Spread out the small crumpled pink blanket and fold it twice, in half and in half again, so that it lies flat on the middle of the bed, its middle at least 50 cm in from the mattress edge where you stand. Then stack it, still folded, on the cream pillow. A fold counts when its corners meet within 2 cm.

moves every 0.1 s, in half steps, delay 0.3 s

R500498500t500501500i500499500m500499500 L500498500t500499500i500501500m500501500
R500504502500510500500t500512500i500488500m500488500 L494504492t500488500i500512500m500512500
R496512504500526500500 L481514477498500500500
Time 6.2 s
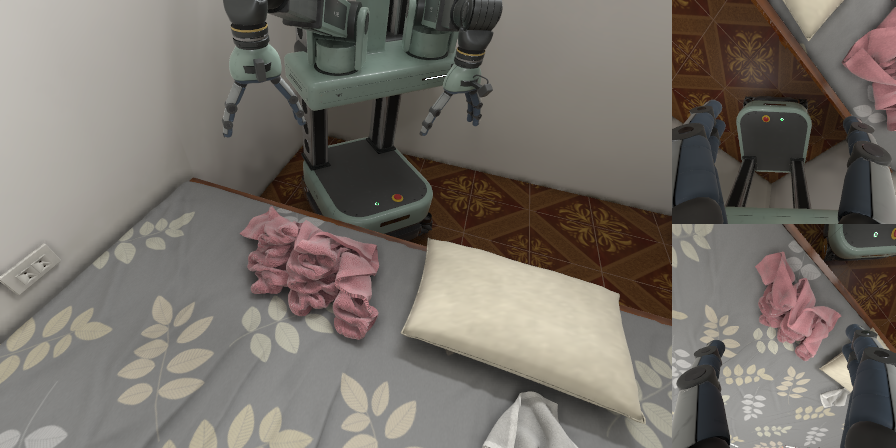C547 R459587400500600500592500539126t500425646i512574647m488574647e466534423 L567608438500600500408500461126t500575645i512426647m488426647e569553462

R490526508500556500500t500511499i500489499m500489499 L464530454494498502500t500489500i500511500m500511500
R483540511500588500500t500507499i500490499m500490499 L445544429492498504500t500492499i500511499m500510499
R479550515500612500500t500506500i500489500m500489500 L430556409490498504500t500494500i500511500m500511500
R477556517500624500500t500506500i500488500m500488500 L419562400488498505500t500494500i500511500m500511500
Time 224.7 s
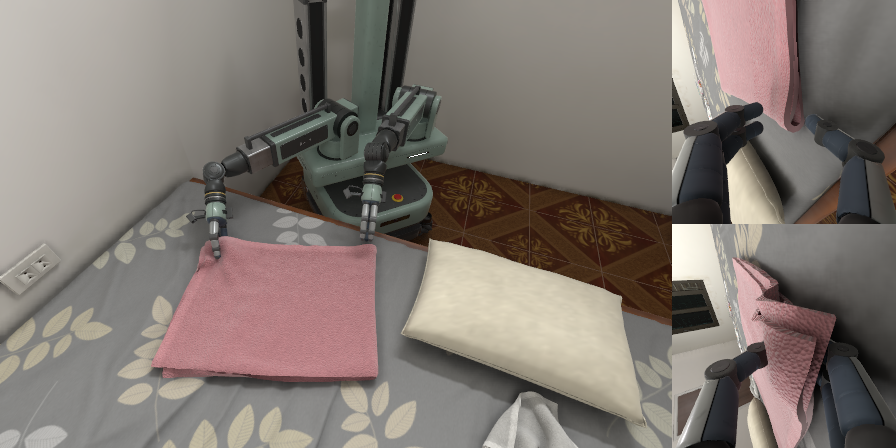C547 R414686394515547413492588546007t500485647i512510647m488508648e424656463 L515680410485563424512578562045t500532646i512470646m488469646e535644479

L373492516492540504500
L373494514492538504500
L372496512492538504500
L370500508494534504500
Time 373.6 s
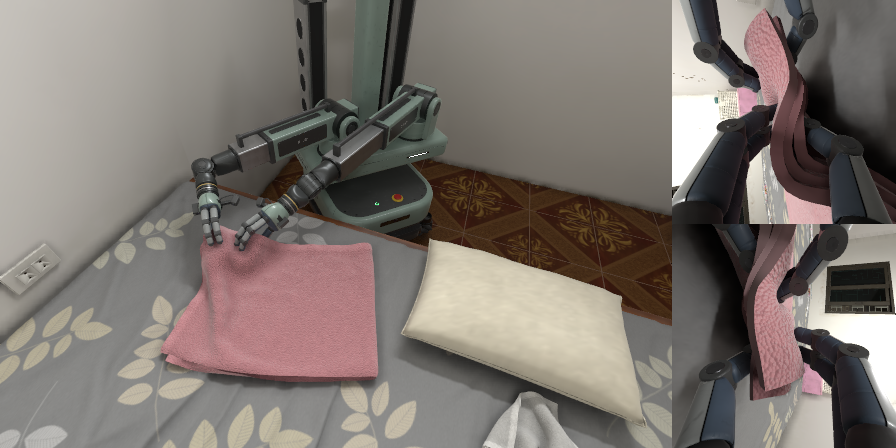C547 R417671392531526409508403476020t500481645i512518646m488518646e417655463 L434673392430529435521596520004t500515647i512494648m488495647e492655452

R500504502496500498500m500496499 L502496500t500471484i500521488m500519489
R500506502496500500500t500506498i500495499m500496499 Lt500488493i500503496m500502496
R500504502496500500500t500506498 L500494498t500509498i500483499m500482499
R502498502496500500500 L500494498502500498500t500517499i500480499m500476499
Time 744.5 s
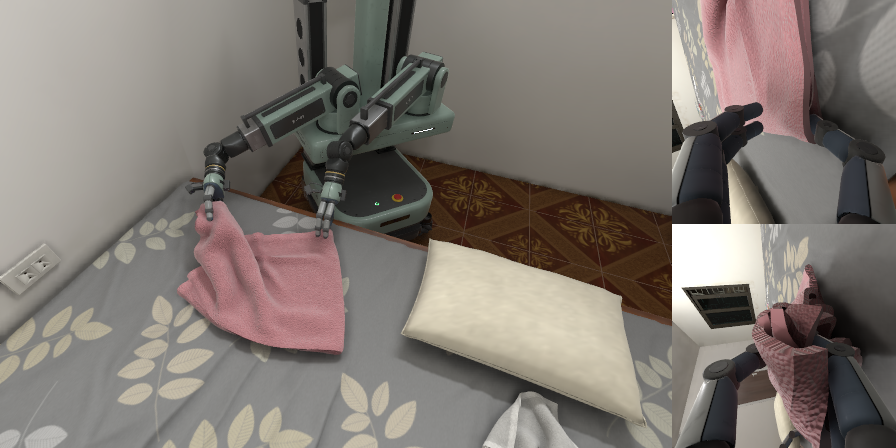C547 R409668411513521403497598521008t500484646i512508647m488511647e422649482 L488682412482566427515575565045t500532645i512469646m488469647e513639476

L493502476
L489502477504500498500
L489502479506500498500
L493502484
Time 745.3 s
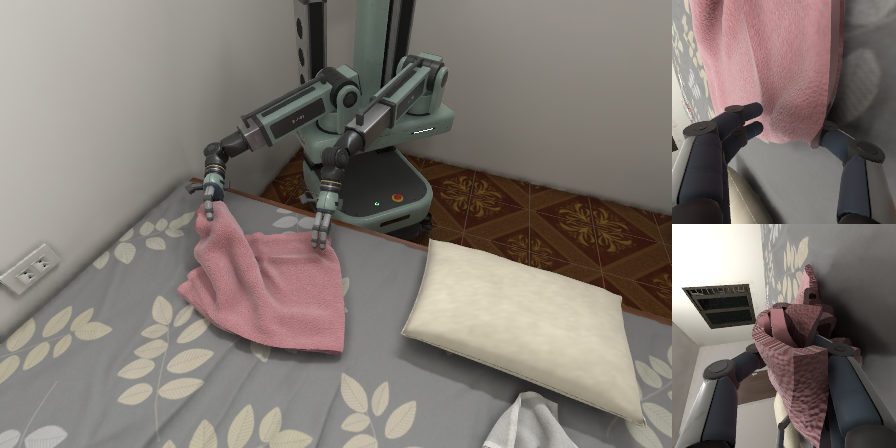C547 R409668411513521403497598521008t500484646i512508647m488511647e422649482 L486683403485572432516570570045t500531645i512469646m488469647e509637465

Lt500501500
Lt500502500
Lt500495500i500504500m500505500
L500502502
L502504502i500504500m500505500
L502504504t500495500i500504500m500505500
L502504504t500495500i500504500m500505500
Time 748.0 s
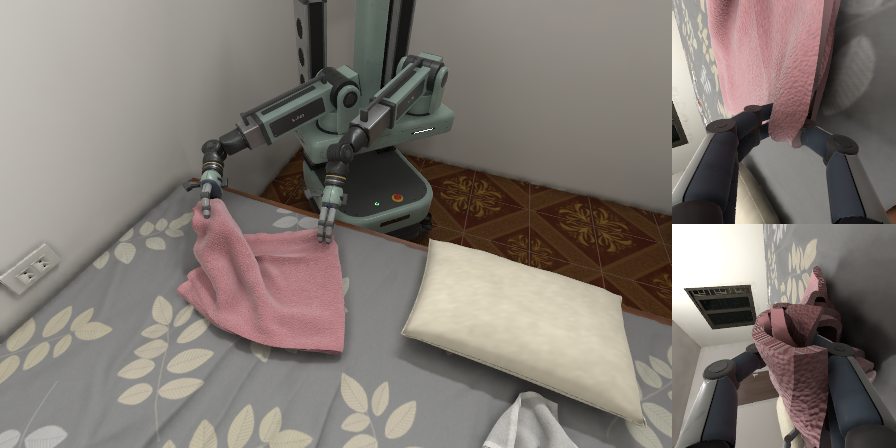C547 R408663409513520403497598520008t500484646i512508647m488511647e422646481 L490678405484565425513576563006t500509645i512487647m488485647e513637470

R498416462494506500500 L543388468472496505500
R502402450494506500500 L544380452472496505500
R503396444494506500500 L543378444472498503500
R505392442494506498500 L543378442472498503500
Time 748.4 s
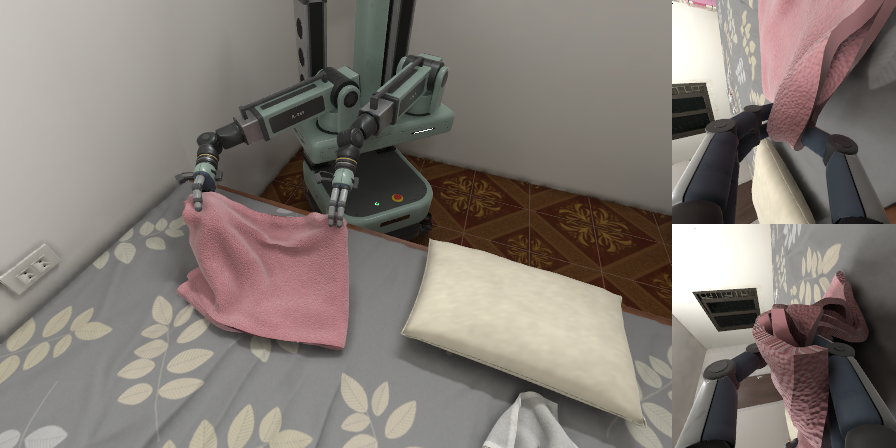C547 R407651404510517402498599517008t500484646i512508647m488512647e422637478 L498658402484548414508588547005t500508644i512487647m488484647e521628476

R505392442492506498500 L545376442472496503500
R505392442492506498500 L545376442472496505500
R505392442492508500500 L545376442472496505500
R507394438 L539382438474498503500
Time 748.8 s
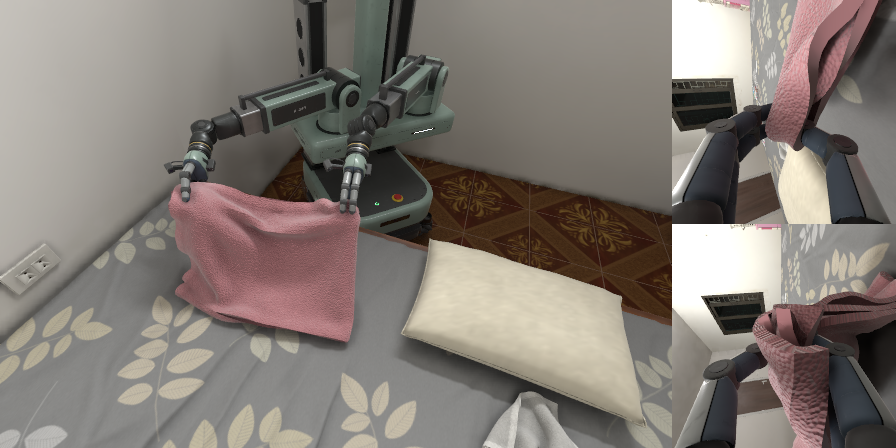C547 R407635395507515401499599515008t500484646i512508647m488512647e423628472 L504639393484536408506593535005t500507644i512487647m488484647e526620472

R511398429494506500500 L527390431478498503500
R512402423494506498500 L518398425482498503500
R512404419494506498500 L512402421484498503500
R514404419494506500500 L512402419486498501500
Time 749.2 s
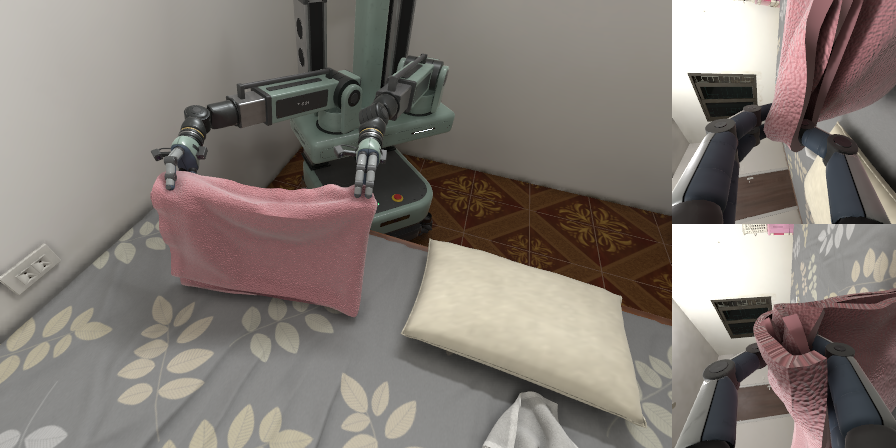C547 R408615383503511401499599511008t500484646i512508647m488512647e425612461 L511616381485520403503598519005t500507644i512486647m488484648e531608463

R514404419494506500500 L512402419486498501500
R513422435496506500500 L511418433488498501500
R508450462 L508450462
L503478486
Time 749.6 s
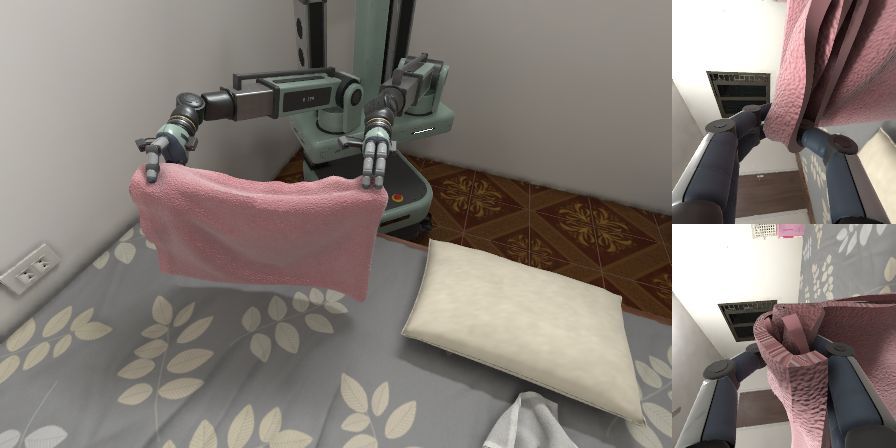C547 R410599369500508400500600508008t500484646i512508647m488512647e426600448 L513600367486512402502599512005t500507644i512486647m488484648e531598450

hold
R502496500498500500500
hold
hold
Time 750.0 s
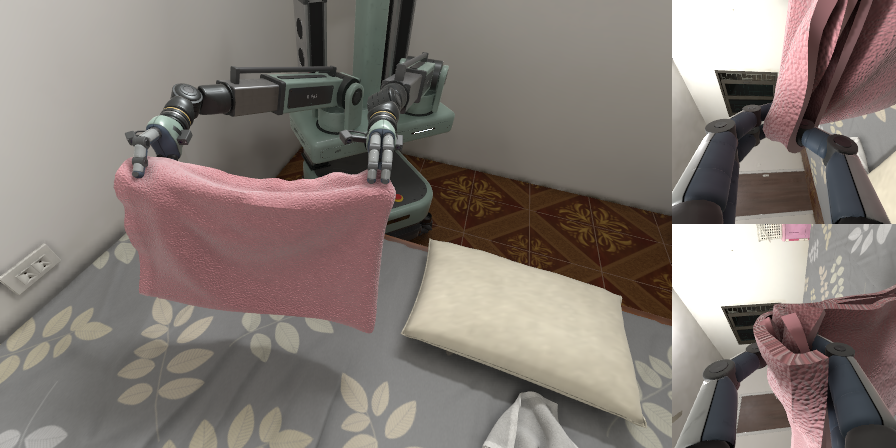C547 R411594364498508400500600508008t500484646i512508647m488512647e427595444 L514594362487509401502600509005t500506644i512486647m488483648e531594445

hold
hold
hold
hold
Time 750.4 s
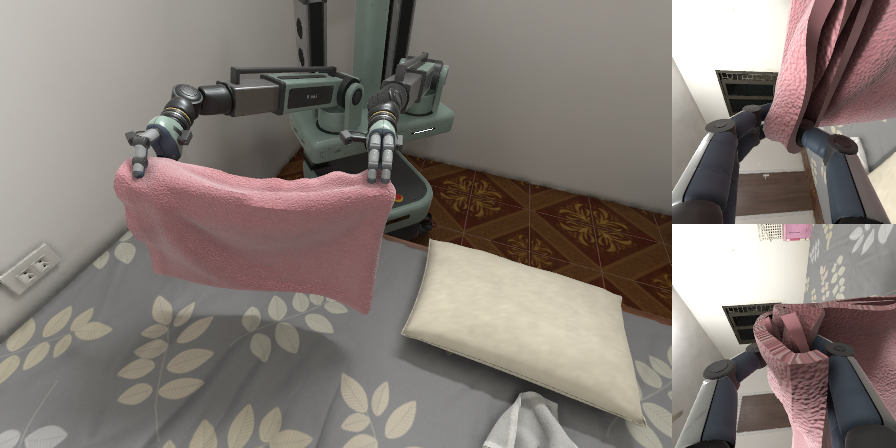C547 R411594364498507400500600507008t500484646i512508647m488512647e428596443 L514594362487509401502600508005t500506644i512486647m488483648e531594445

L502496500
hold
hold
hold
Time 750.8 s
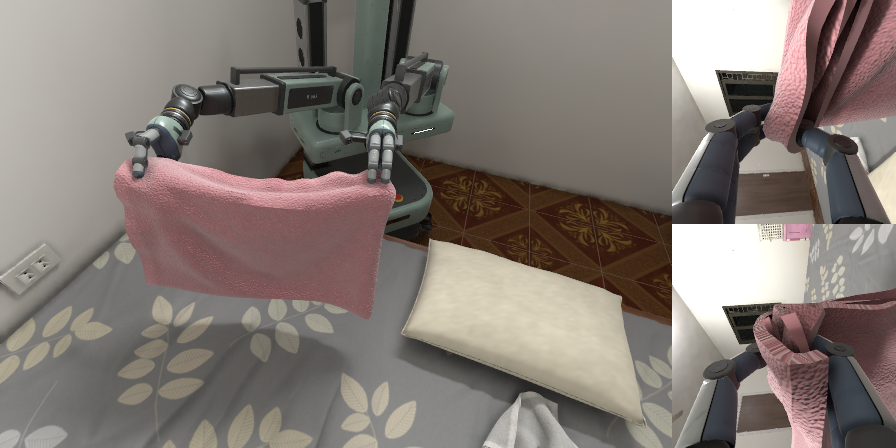C547 R411594364498507400500600507008t500484646i512508647m488512647e427596443 L514594362487509401502600508005t500506644i512486647m488483648e531594445

hold
hold
hold
hold
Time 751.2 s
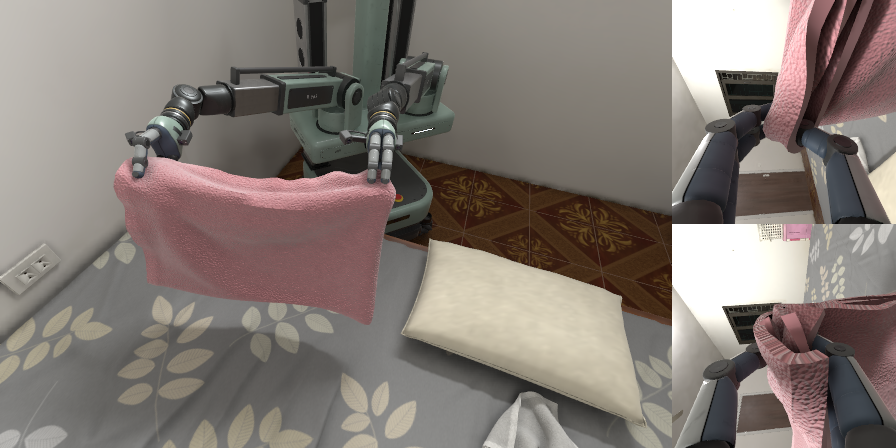C547 R411594364498507400500600507008t500484646i512508647m488512647e427596443 L514593362487509401502600508005t500506644i512486647m488483648e531594445

hold
hold
hold
hold
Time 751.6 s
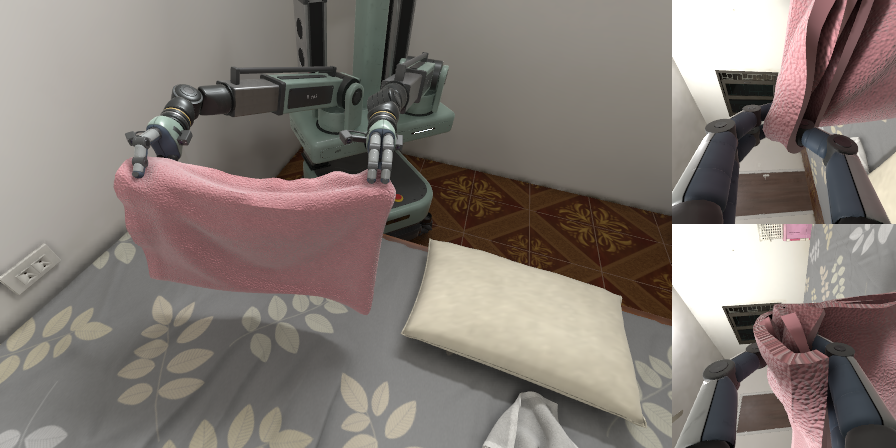C547 R411594364498507400500600507008t500484646i512508647m488512647e427596443 L514593362487509401502600508005t500506644i512486647m488483648e531594445

hold
hold
hold
hold
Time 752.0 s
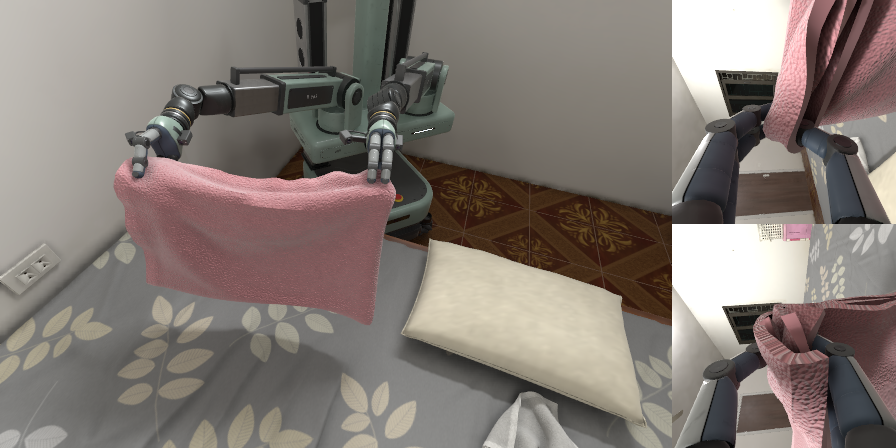C547 R411594364498507400500600507008t500484646i512508647m488512647e427596443 L514593362487509401502600508005t500506644i512486647m488483648e531594445

hold
hold
hold
hold
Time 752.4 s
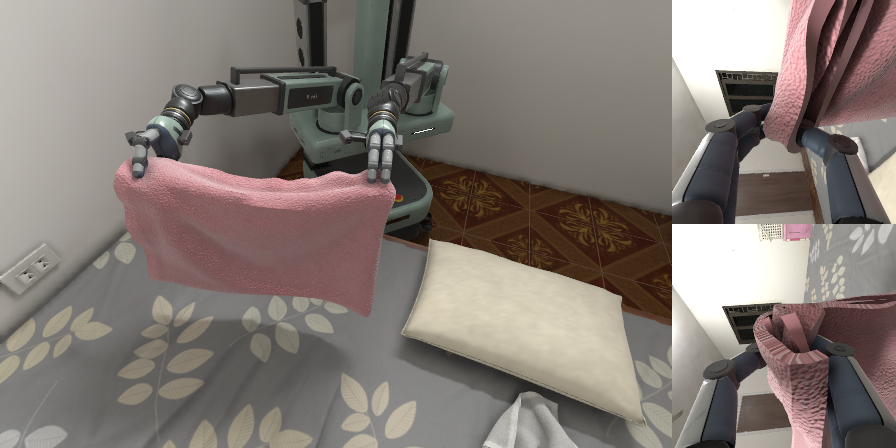C547 R411594364498507400500600507008t500484646i512508647m488512647e427596443 L514593362487509401502600508005t500506644i512486647m488483648e531594445

hold
hold
hold
hold
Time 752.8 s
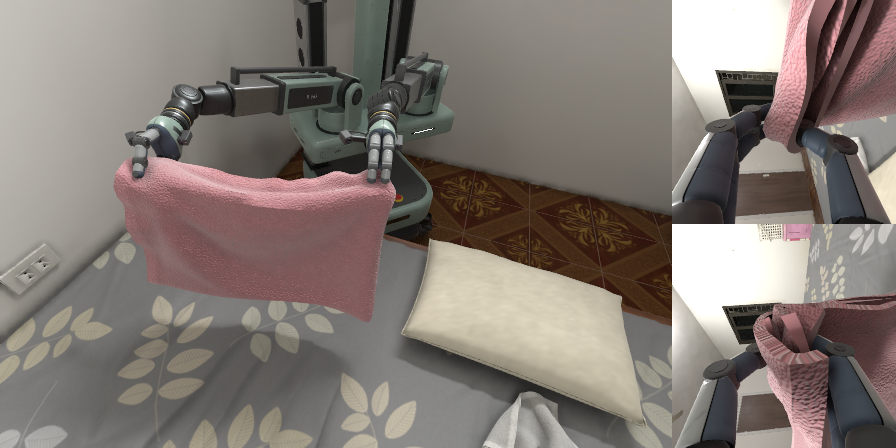C547 R411594364498507400500600507008t500484646i512508647m488512647e427596443 L514593362487509401502600508005t500506644i512486647m488483648e531594445

hold
hold
hold
hold
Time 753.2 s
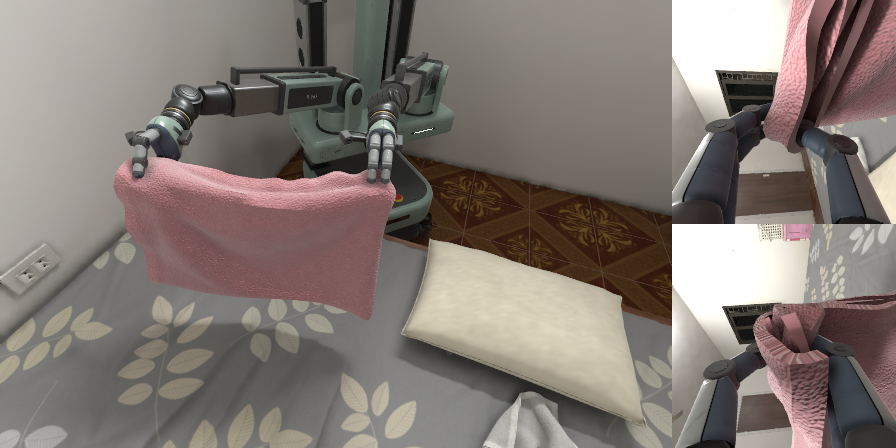C547 R411594364498507400500600507008t500484646i512508647m488512647e427596443 L514593362487509401502600508005t500506644i512486647m488483648e531594445

hold
hold
hold
hold
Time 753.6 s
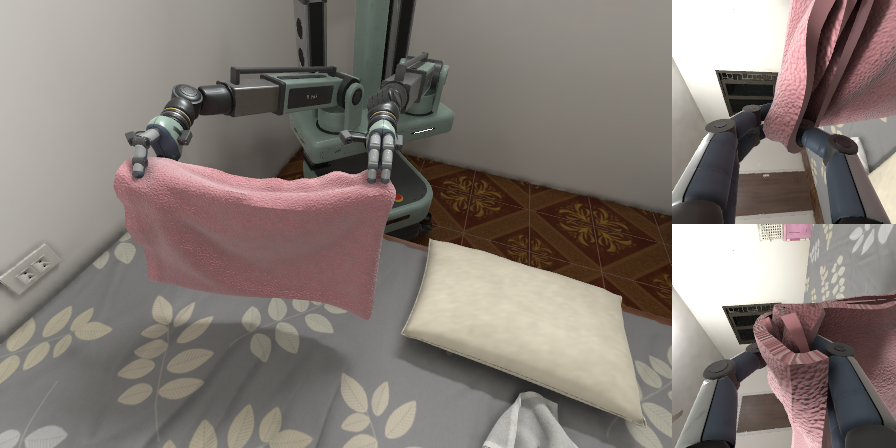C547 R411594364498507400500600507008t500484646i512508647m488512647e427596443 L514593362487509401502600508005t500506644i512486647m488483648e531594445

hold
hold
hold
hold
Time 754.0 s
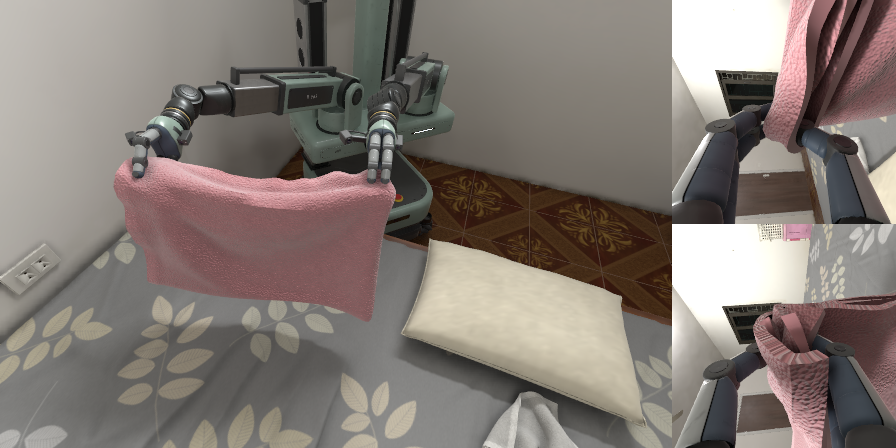C547 R411594364498507400500600507008t500484646i512508647m488512647e427596443 L514593362487509401502600508005t500506644i512486647m488483648e531594445

hold
R509502470500502500500 L499502470498498502500
R517506437500504500500 L495508436
R516510413500506500500 L496512412498500500500
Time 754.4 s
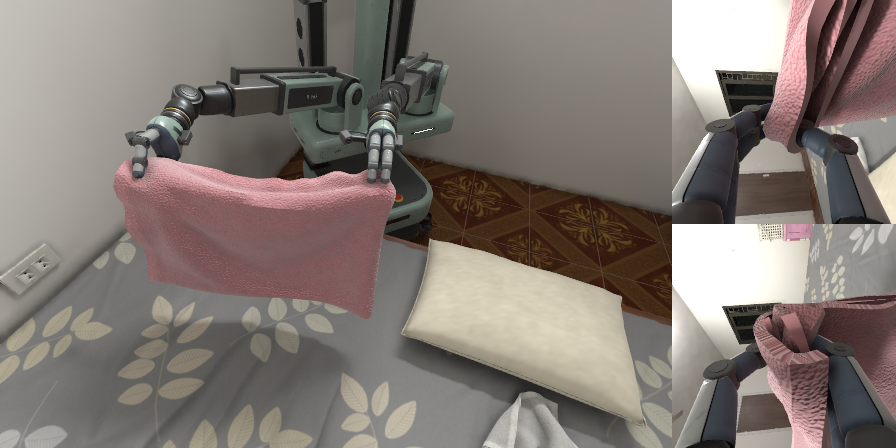C547 R411594364498507400500600507008t500484646i512508647m488512647e427596443 L514593362487509401502600508005t500506644i512486647m488483648e531594445

R510510407498506500500 L497512406496500500500
R502510408498506500500 L500510408
R500518412500506500500 L500518412
R501546436 L501546438500500500500
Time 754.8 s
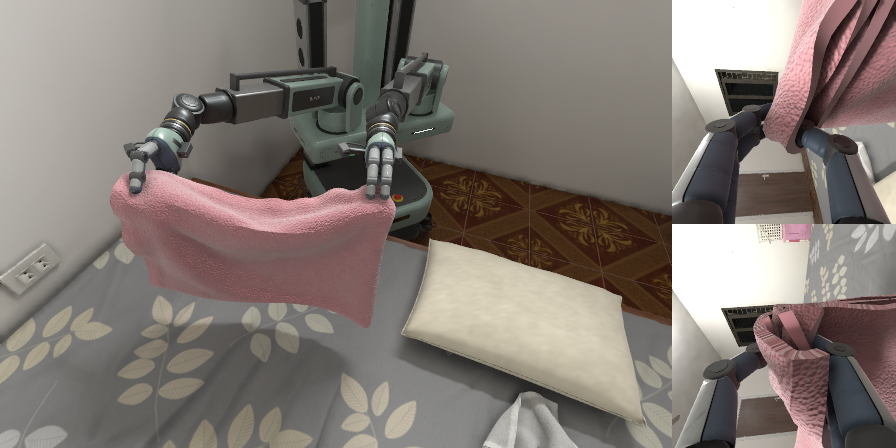C547 R412595354496507400500600507008t500484646i512508647m488512647e429596436 L513595352487508401501600508004t500506644i512486647m488483648e529596437

R502580466 L502582466502500500500
R503608486502502498500 L503608486504500500500
R502614500 L504616500506500500500
R501608530504500500500 L503610528508502500500
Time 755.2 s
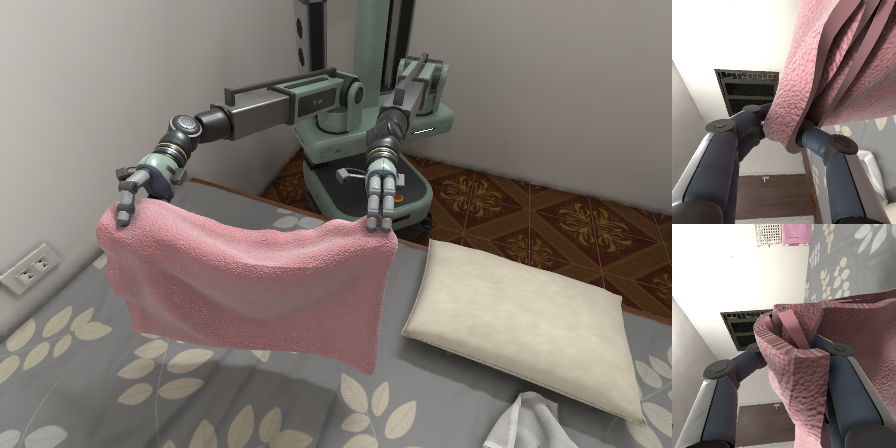C547 R412603339493507401500600507008t500484646i512508647m488512647e430603421 L512603337487507401501600507004t500506644i512486647m488483648e528602421

R501600562506496500500 L503602560512502497500
R502592584508496500500 L502594584516502497500
R502590592508496500500 L502592592518502497500
R503590594508496500500 L503594594518502497500
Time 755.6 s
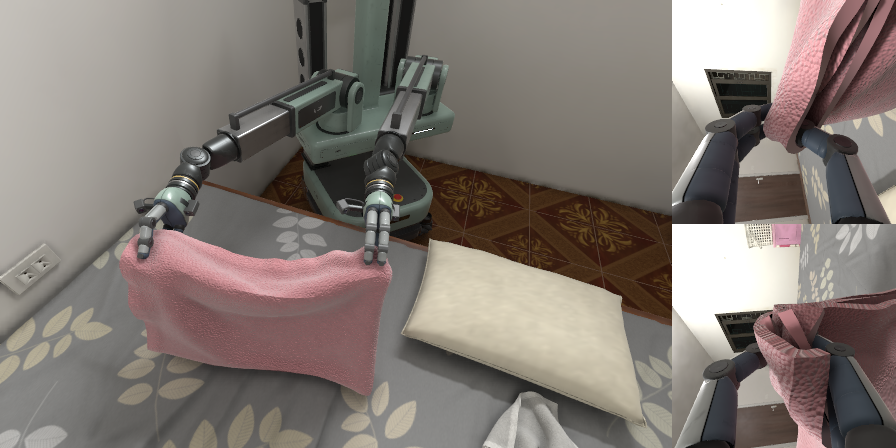C547 R412621341493509401501600509008t500484646i512508647m488512647e430615422 L512621339487511402501599511005t500507644i512486647m488483648e529614422

R503590594508494500500 L503594594518504497500
R502590592508494500500 L503594594518504497500
R502588592508496500500 L504592592518502497500
R502582590508496500500 L504588590520502497500
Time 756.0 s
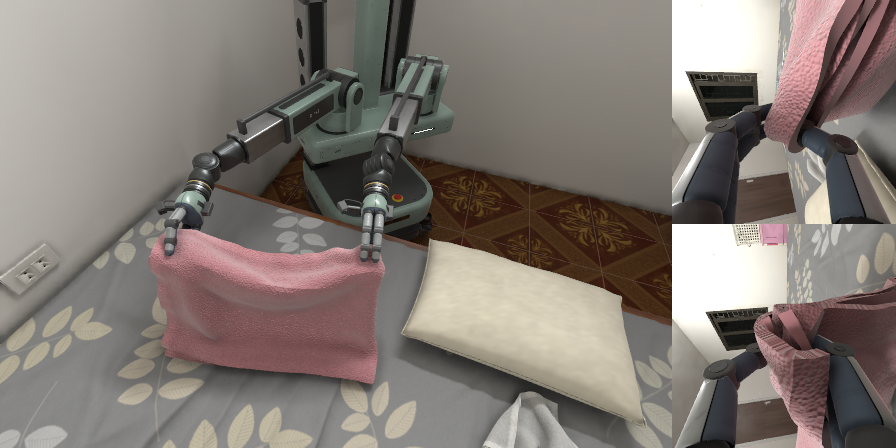C547 R413637357495513401501599513008t500484646i512508647m488512647e431627436 L513638355486521403503598521005t500507644i512486647m488484648e530624435

R502576588508496500500 L504582586522502497500
R504572586508494500500 L504576584524504497500
R504572584510494500500 L504576584524504497500
R504572584510496500500 L504574584524504497500
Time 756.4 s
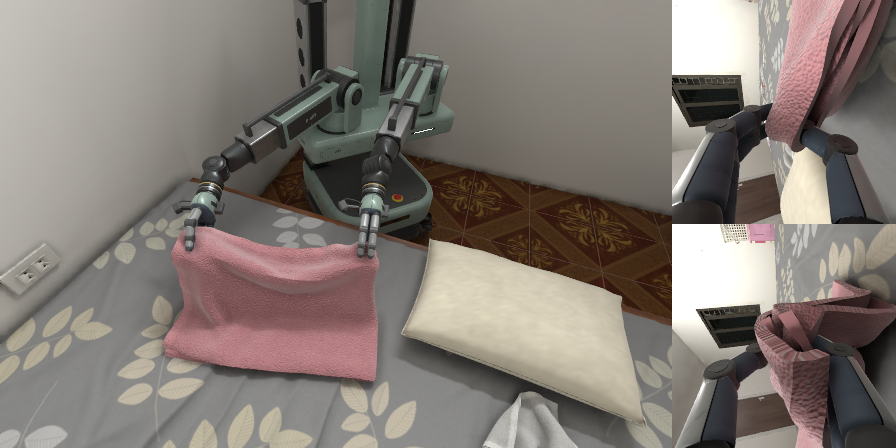C547 R413653373498518402500598518008t500484646i512508647m488512647e431637450 L513654371484531406505595531005t500507644i512487647m488484647e532632449

R504572584510496500500 L504576584524502497500
R504572584510496500500 L504576584524502495500
R504568582510494500500 L504574582524502495500
R503554572508496500500 L503564572522504495500
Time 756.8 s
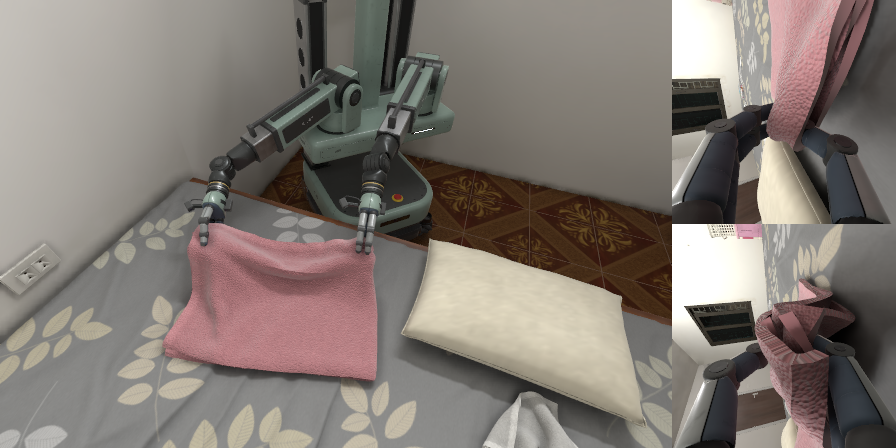C547 R414667389501523403500597523008t500485646i512508647m488512647e431647465 L514669387483546413508589545005t500508644i512487647m488485647e534638463

R503538562508496500500 L503552560522504497500
R503528554508496500500 L503546554520502497500
R502524548 L502540548518502497500
R502514534504498500500 L502526534514502497500
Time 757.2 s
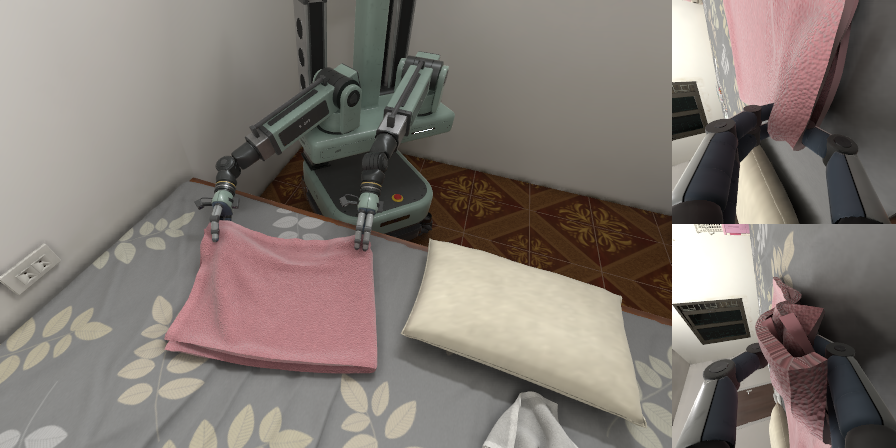C547 R414678402503528404499596528008t500485646i512508647m488512647e431653475 L514681400483557419512582556005t500508644i512487646m488485647e535642471

R501506518
L500504506
hold
hold
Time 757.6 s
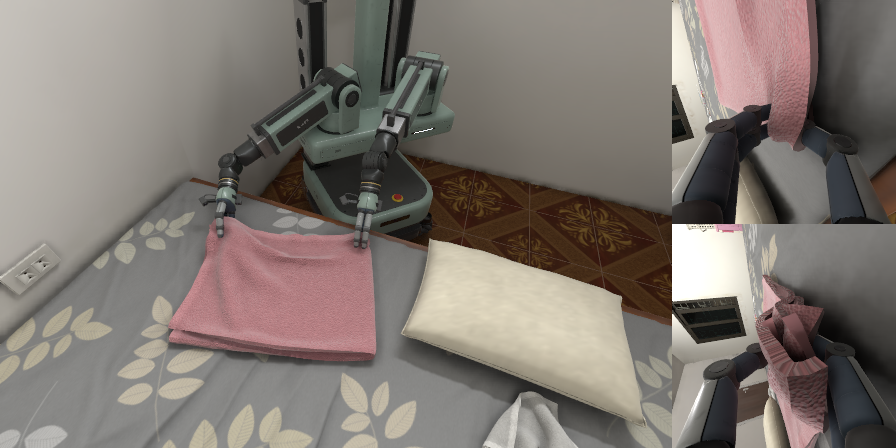C547 R414681408505530405499595530008t500485646i512508647m488512647e431654480 L514687406483563424513578562005t500508645i512487646m488485647e535643474

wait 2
L500500500500500500500t500477486i500520491m500521491
R500500502 L498500498t500489493i500512495m500513495
L498498498t500503499i500502499m500503499
L498496496t500510501i500496500m500497500
L500494494t500511501i500494500m500496500
L500492494t500511500i500493500m500495499
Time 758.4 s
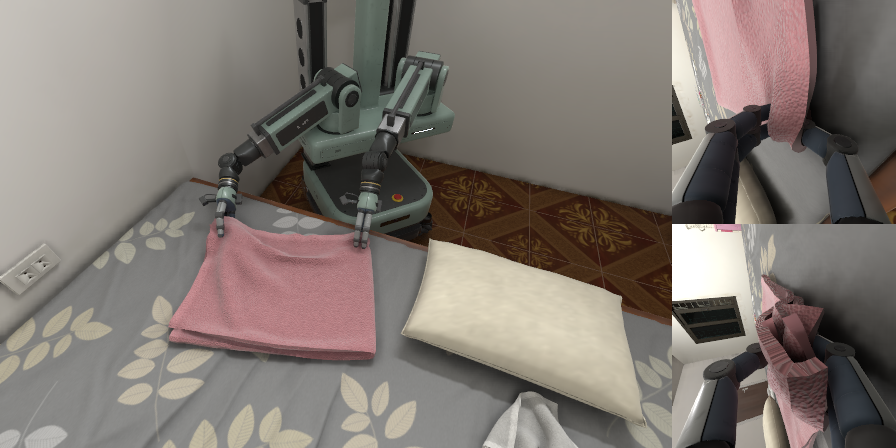C547 R414682409505530405499595530008t500485646i512508647m488512647e431654480 L514687406483563424513577562006t500509645i512487646m488485647e535643474

L500492494t500513500i500492500m500494499
L500492492t500514500m500493499
L500492492t500515501i500495500m500494500
L500492494t500515502i500497500
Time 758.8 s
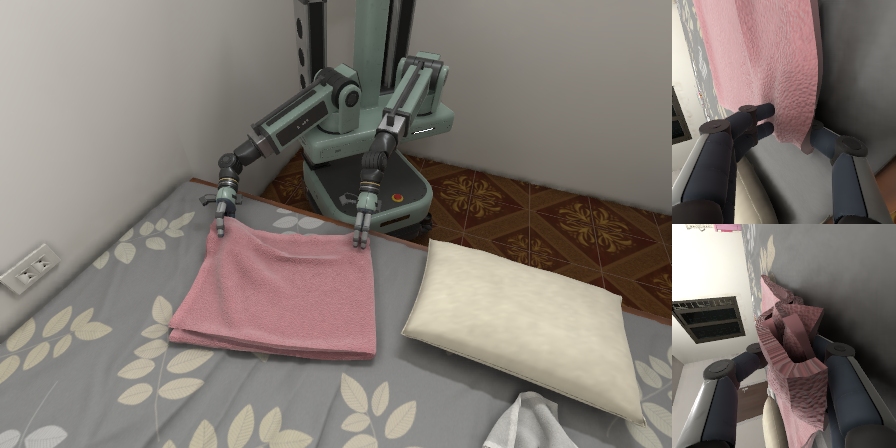C547 R414682409505530405499595530008t500485646i512508647m488512647e431655480 L514686405483564425513577562018t500517645i512482646m488481647e535643474

L500492508t500514502
L501492520t500512502
L498486534498500500500
L496480540496500500500t500509502
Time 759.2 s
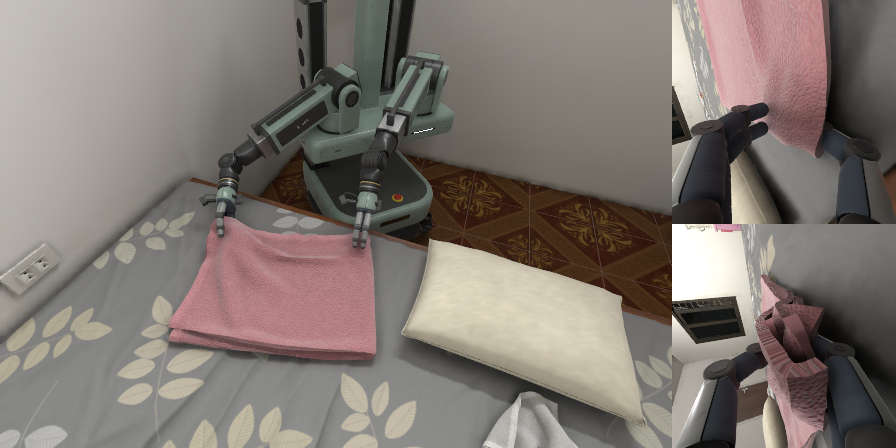C547 R414682409505530405499595530008t500485646i512508647m488512647e431655480 L514685404483564425513577562034t500526644i512475646m488475646e535642473

L492476542t500507502
L488470541492500502500t500503501
L469454526482500505500t500497500
L450438508472500507500t500492499
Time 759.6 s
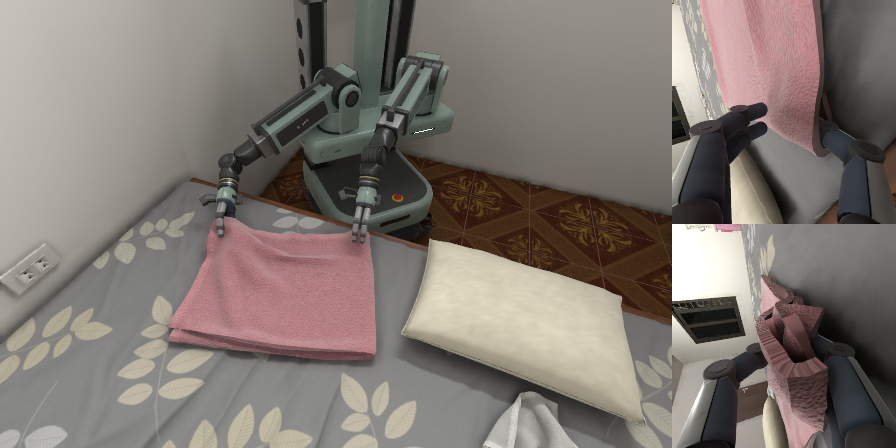C547 R414682409505530405499595530008t500485646i512508647m488512647e431655480 L513682409483563424514578561042t500533645i512474647m488474646e535640477

L434426495464500508500t500491499
L428424491460500508500
L426434492456504510500
L426446494454508510500
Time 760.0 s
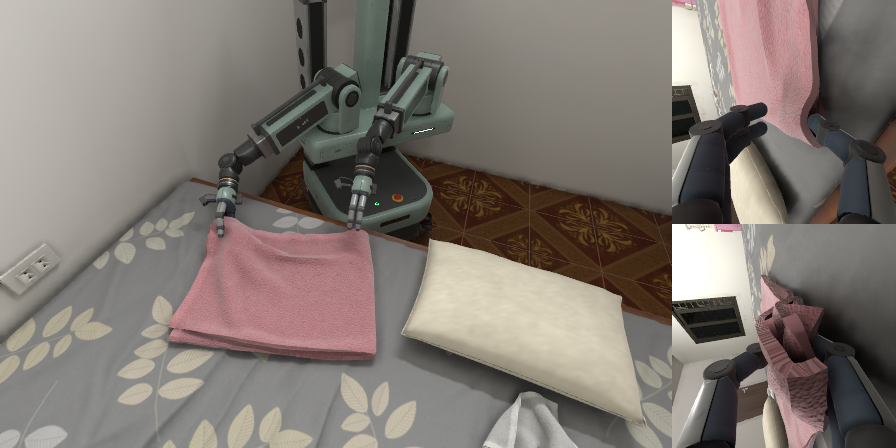C547 R414682409505530405499595530008t500485646i512508647m488512647e431654480 L507674414482553418511584552041t500532646i512474647m488474646e530638486

L426454494455512512500
L426458494455512512500
R500494500 L428460493455512514500
R500492500498498500500 L428462495455514514500
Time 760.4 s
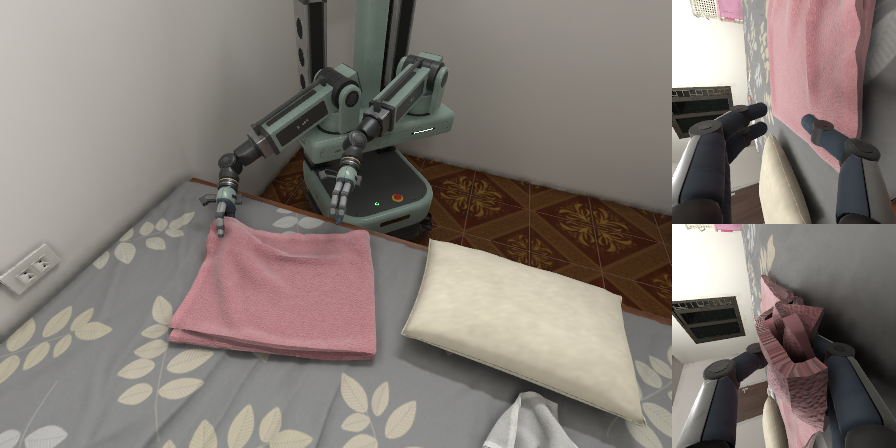C547 R414682409505530405499595530008t500485646i512508647m488512647e431654480 L496664412479533408508594532036t500528645i512474647m488474646e524639488

R500488500 L436468499461520514500
R500488502 L444480503469528512500
R502488502498498500500 L452488504475532511500
R502488502 L456494504479534511500
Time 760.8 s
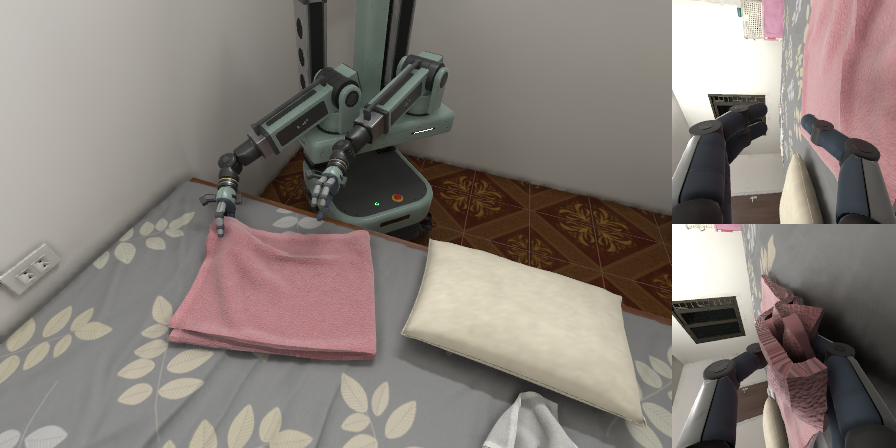C547 R414681408505530405499595530008t500485646i512508647m488512647e431654480 L483656410471507405502600506036t500527645i512474647m488474646e517647488

R500488500496498500500 L456496502479534511500
R500488500 L456496502479534511500
R500488502496498500500 L456496502481534513500
R500488502 L456496504483534513500
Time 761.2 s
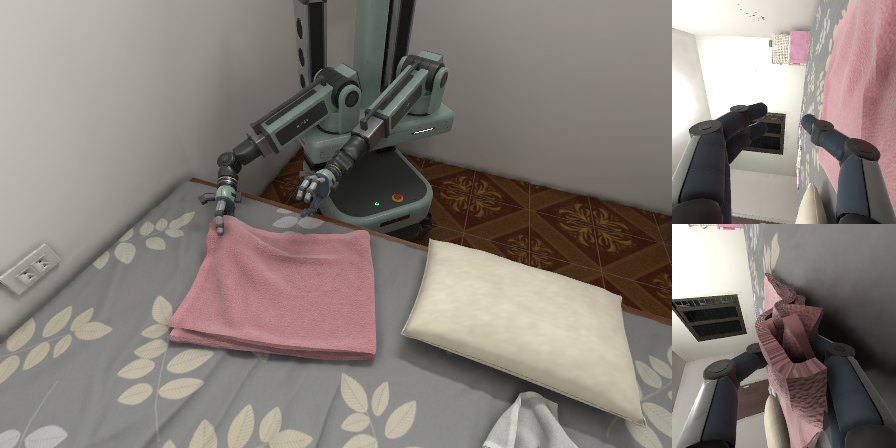C547 R414680409506529404499596529008t500485646i512508647m488512647e430654480 L474653411456489411495599490036t500527645i512474647m488474646e516653484

R500488502496498500500 L456502510492534504500
R500488500 L455508518504534496500
R500490500 L455510522512534489500
R502490502498498500500 L457512522513532485500
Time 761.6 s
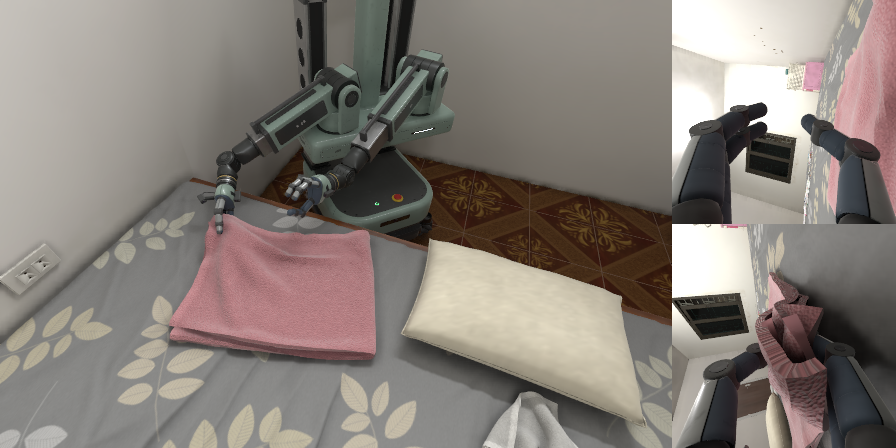C547 R414678409507527404498596527008t500485646i512508647m488512647e430653481 L466653412441475423485597480036t500527645i512474647m488474646e516660478

R502490502496498500500 L457512522513532485500
R500488502 L457512522513532483500
L455512522513532483500
L455516524511532481500
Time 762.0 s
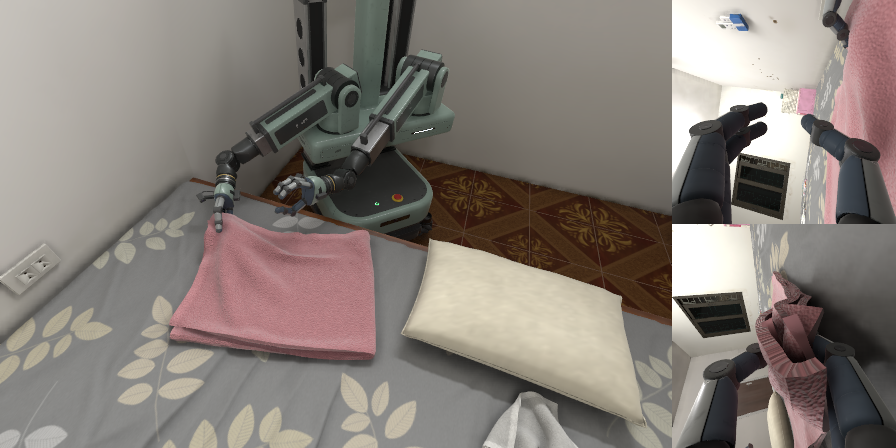C547 R414677409507526404498597526008t500485646i512508647m488512647e430653481 L457654415426480436486598487036t500527645i512474647m488474646e516659474

L457526528513526479500
L461534532513518475500
L464540534513512475500
L466542534513510473500
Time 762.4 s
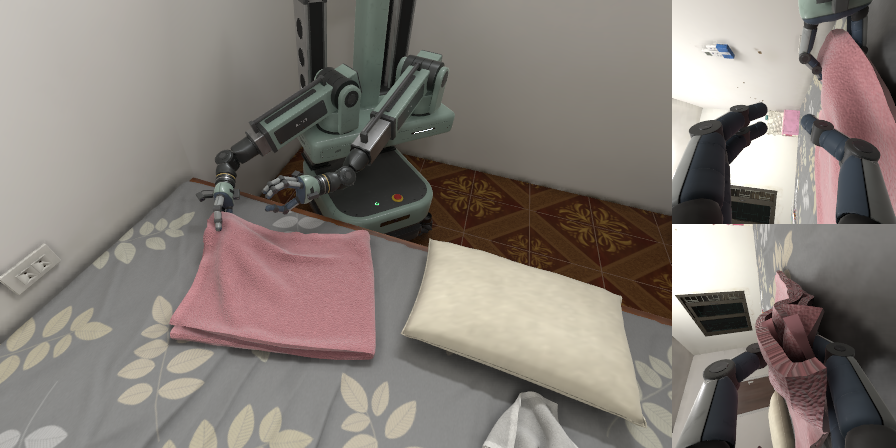C547 R414676409508524403498597524008t500485646i512508647m488512647e429653481 L449657419414492449494600496036t500527645i512474647m488474646e515655470

L466542534513510473500
L466542534513508473500
L466544534513508473500
L467542532511508473500
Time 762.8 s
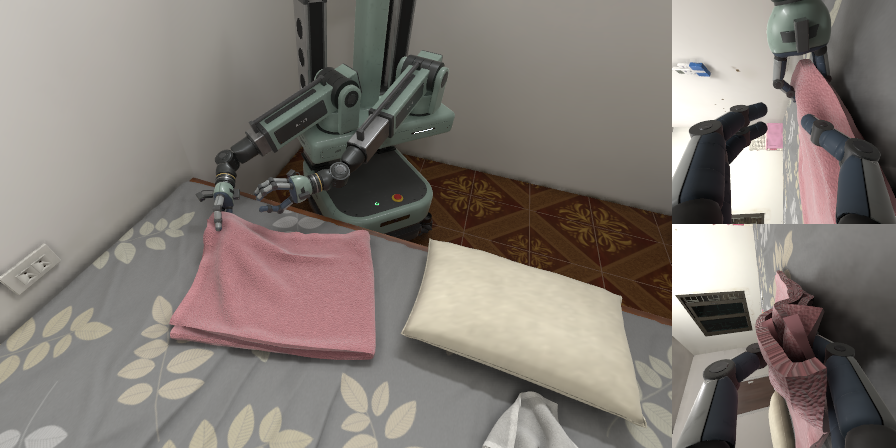C547 R414676409508524403498597524008t500485646i512508647m488512647e429653481 L442665426410511458510599504036t500527645i512474647m488474646e511652471

L477528523507506482500
hold
hold
hold
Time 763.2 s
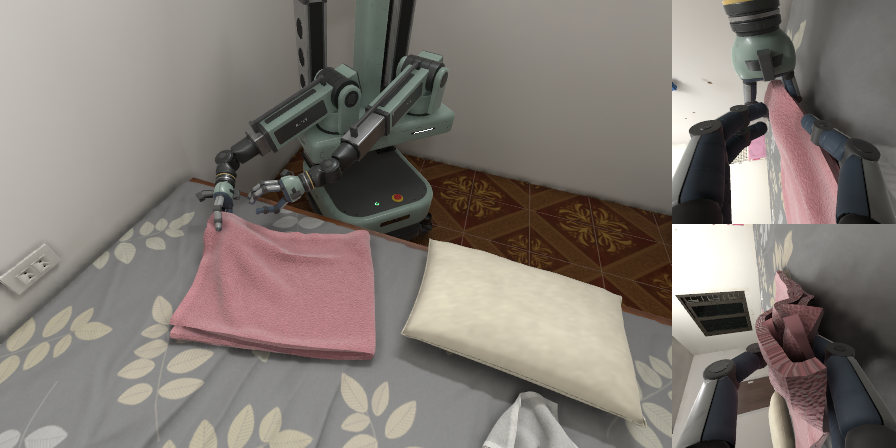C547 R414676409508524403498597524008t500485646i512508647m488512647e429653481 L436673431411526463524597510036t500527645i512474647m488474646e506651472

hold
L498504492502496498500
L493508484502492498500
L491512476502490498500t500496499i500503499m500502500
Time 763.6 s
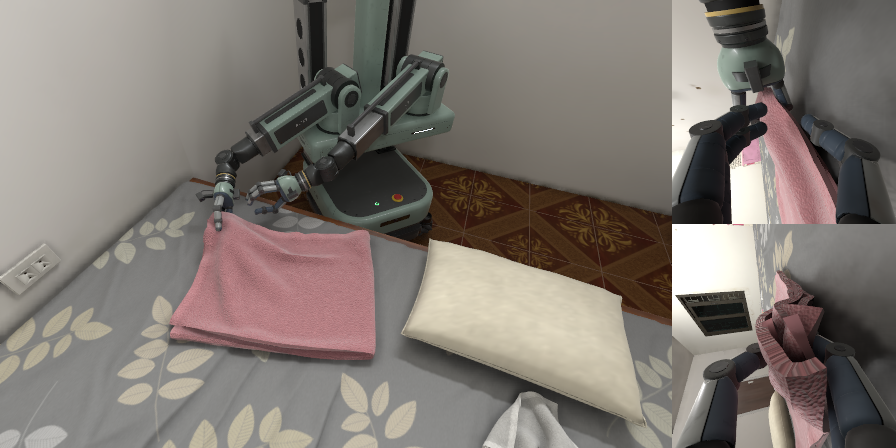C547 R414676409508524403498597524008t500485646i512508647m488512647e429653481 L435675433411530465528595511036t500527645i512474647m488474646e505651473

L491512474502490496500t500499500i500501500m500499500
L491512474502488496500t500497500i500503500m500502500
L491512474502488496500t500501501i500499501m500500501
L491508476500490498500
